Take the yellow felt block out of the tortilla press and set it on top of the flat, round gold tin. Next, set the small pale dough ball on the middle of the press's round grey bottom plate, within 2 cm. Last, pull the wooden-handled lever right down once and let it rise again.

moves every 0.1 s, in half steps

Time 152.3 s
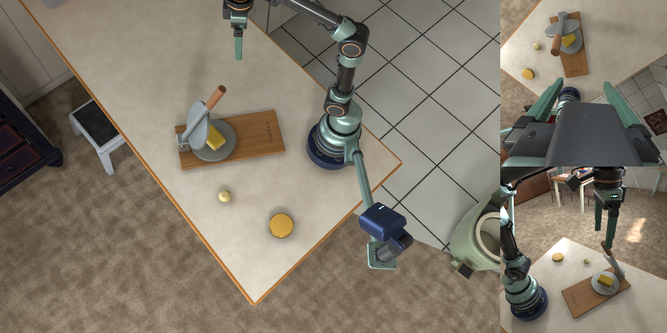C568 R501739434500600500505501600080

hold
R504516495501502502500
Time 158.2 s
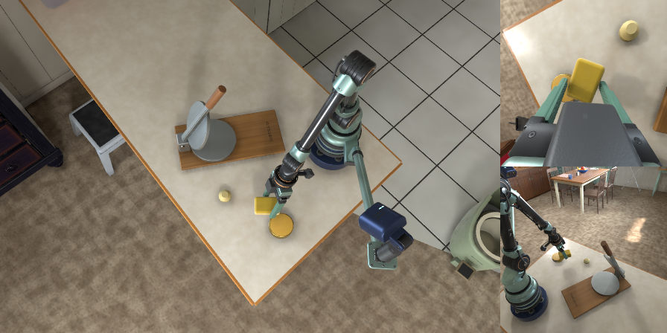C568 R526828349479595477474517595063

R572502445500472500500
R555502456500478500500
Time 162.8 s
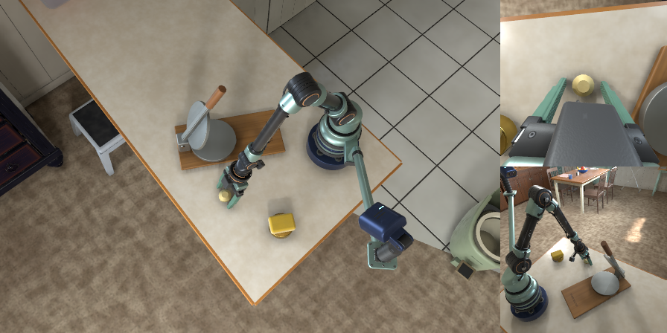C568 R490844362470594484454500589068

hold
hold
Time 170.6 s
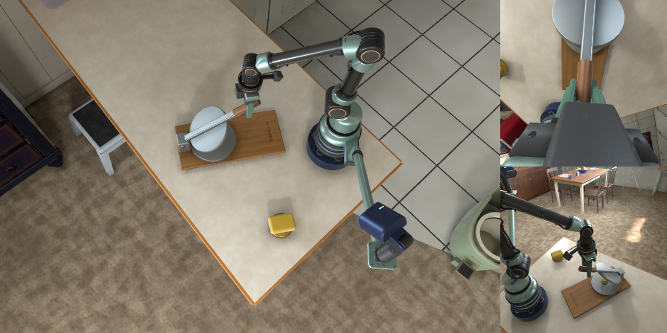C568 R510802418499600500479500598026

R545590511498500494500
R539592508
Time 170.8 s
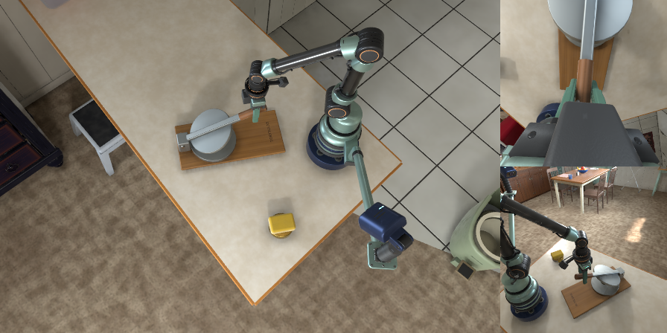C568 R515812419500600500479500598026

R532588505499500496500
R522572504499498496500
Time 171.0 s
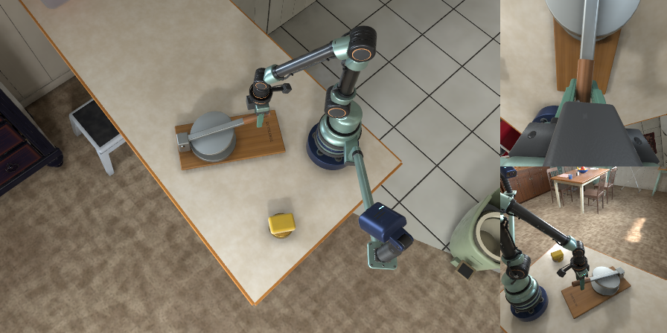C568 R518821420500600499479501598026

R516554502
R508536502499500496500
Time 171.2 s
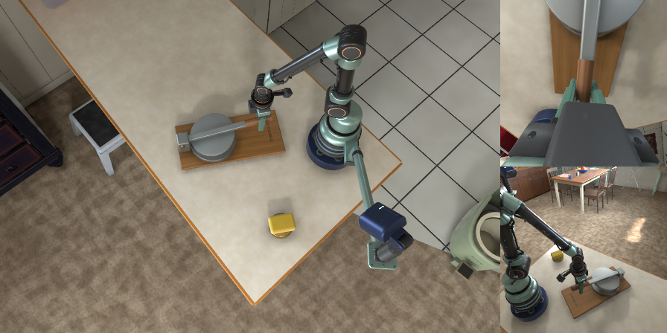C568 R519827420501600499479501598026

R506524501
R504518499
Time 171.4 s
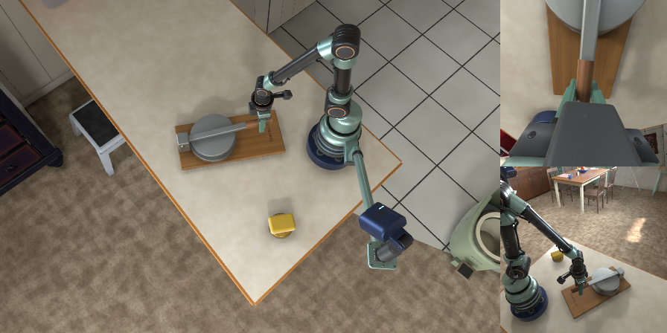C568 R520830420502600499479501598026

R504516499
hold
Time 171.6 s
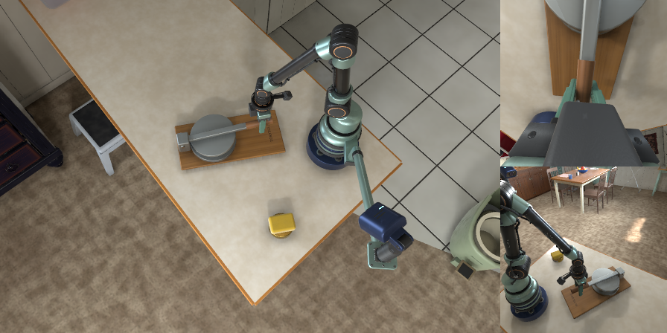C568 R520830420502600499479501598026

R503510501
hold
hold
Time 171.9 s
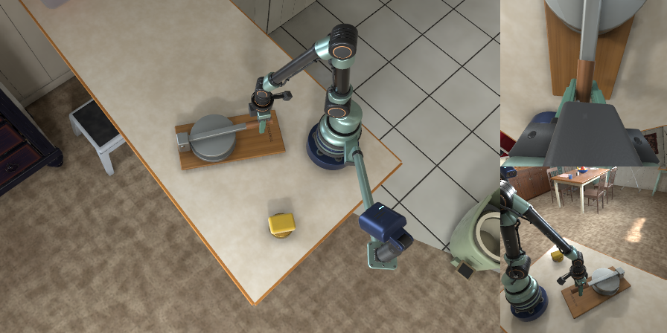C568 R520831420502600499479501598026

R499484498
R494458499
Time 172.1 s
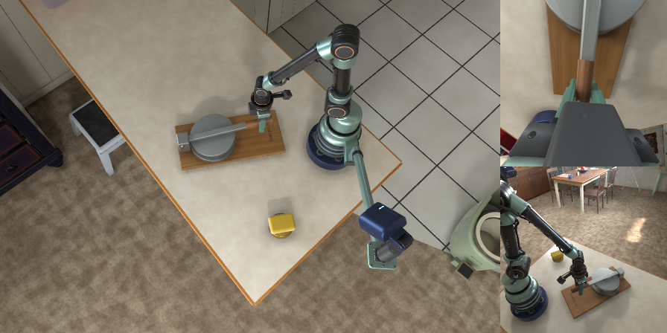C568 R520829420503600499479502598026

R485430496501500502500
R476410492501498504500
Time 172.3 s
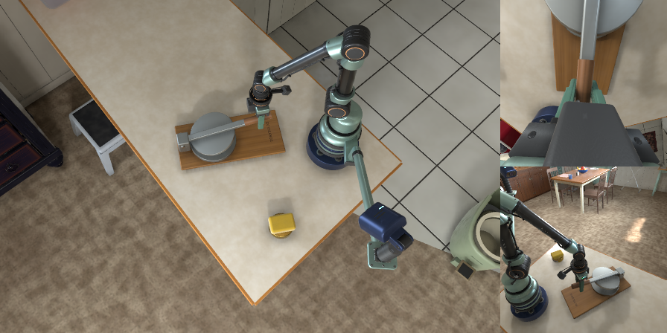C568 R519822420503600499480502598026

R467400491
R462400489501498504500
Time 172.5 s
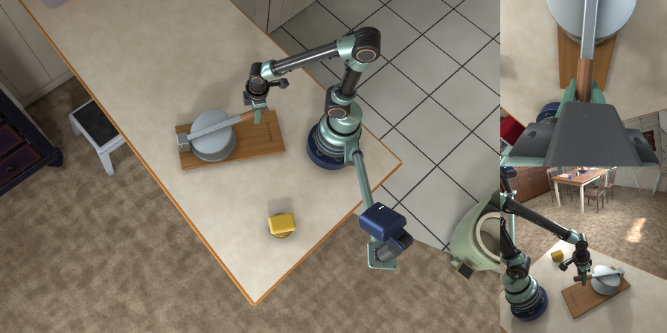C568 R515812419502600499480501598026

R455404487
R448410484
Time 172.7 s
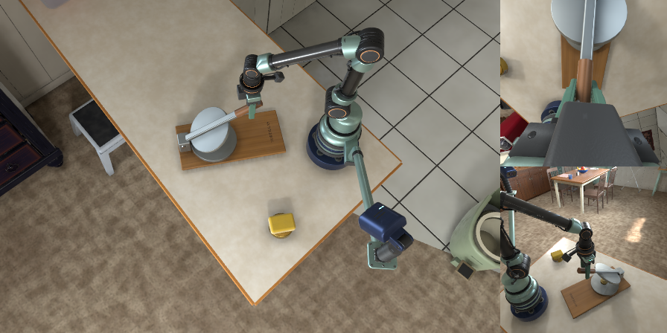C568 R509800418501600499480501598026

R437414482
R428420483
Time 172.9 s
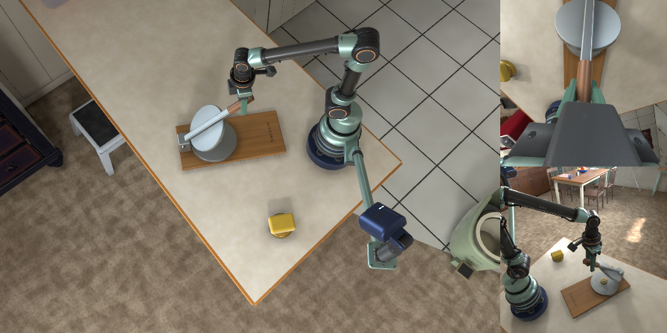C568 R502791416501600499480501598026

R426428479
R429438480
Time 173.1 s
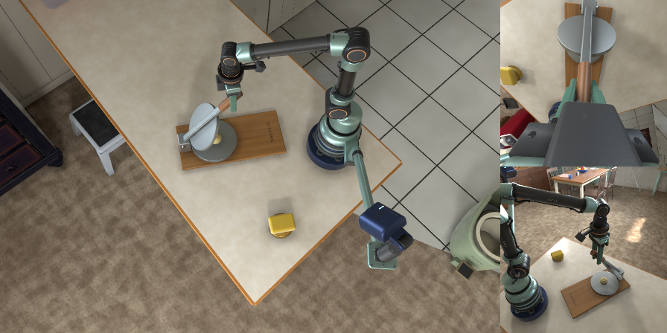C568 R494784414502600499480501598026

R442456481
R455470487499496503534
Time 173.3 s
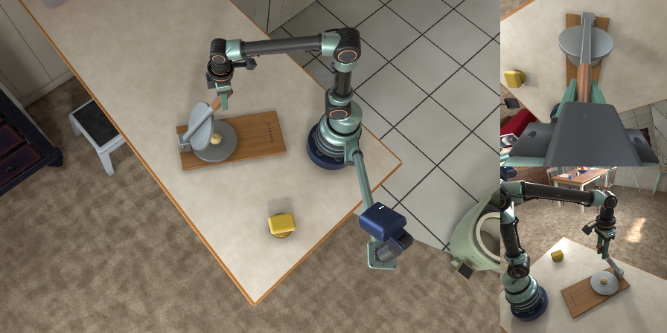C568 R490781413502600499480501598026

R473482492
hold
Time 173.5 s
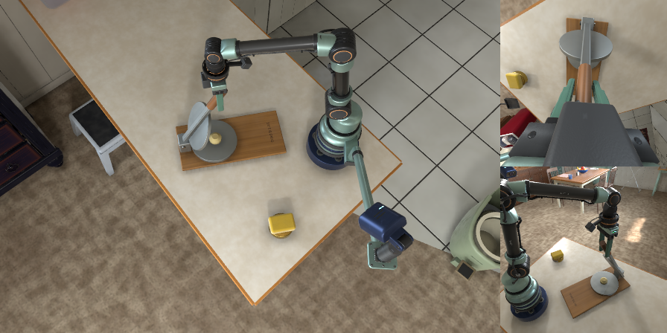C568 R487779413502600499479501598050

hold
hold
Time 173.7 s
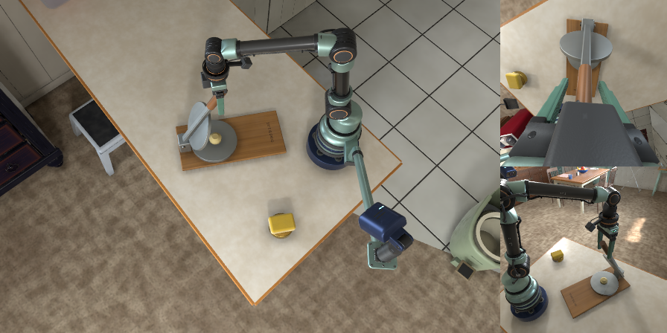C568 R487779412501600499479501598060

hold
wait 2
R518498505500502500500
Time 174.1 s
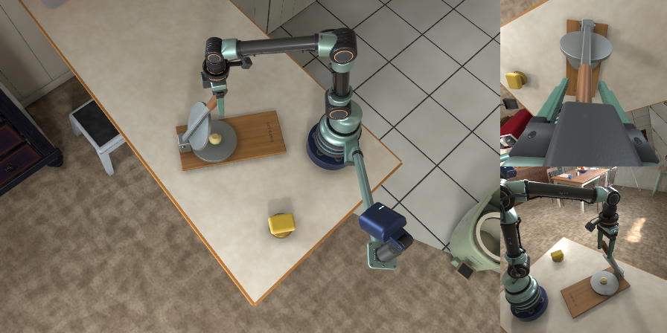C568 R487779412501600499478501598060

R538494511500504500500
R559488516500506500500
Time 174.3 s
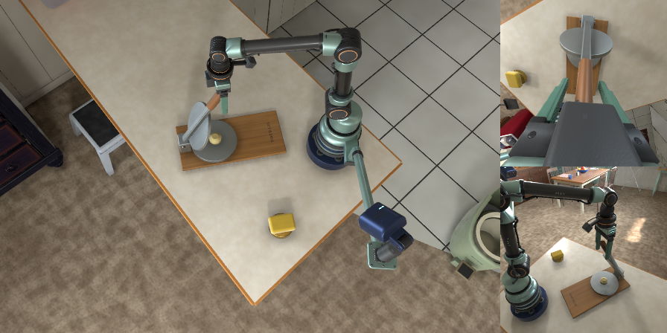C568 R490778413500600499480501598060

R572482517500506500500
R576476517500508500500
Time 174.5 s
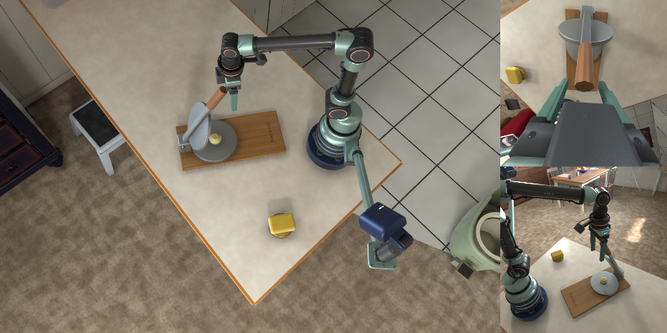C568 R498776415500600499482500598060

R573470516500508500500
R559472513499506498500
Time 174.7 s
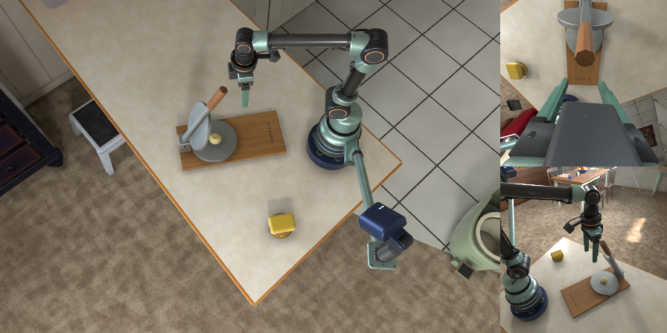C568 R506773417499600500485500599060

R544478509501506497500
R525488505
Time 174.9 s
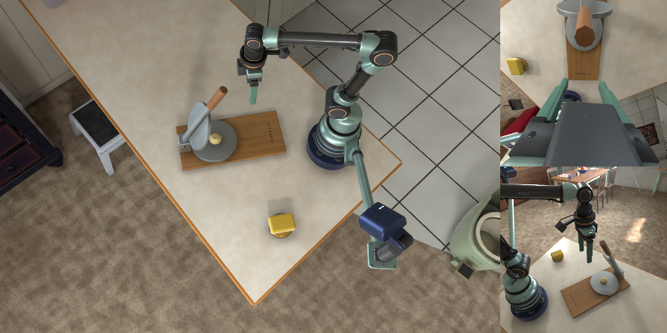C568 R511771418500600500487500599060

hold
hold
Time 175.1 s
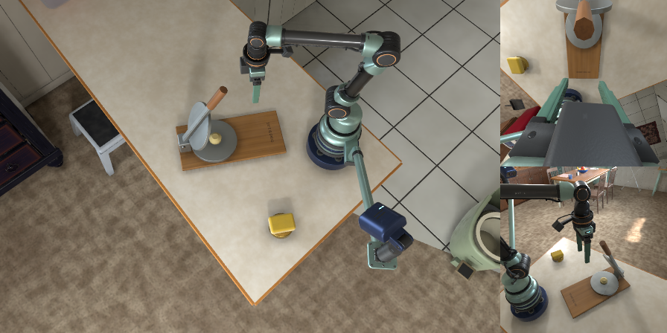C568 R512770418500600499488501599060

hold
hold
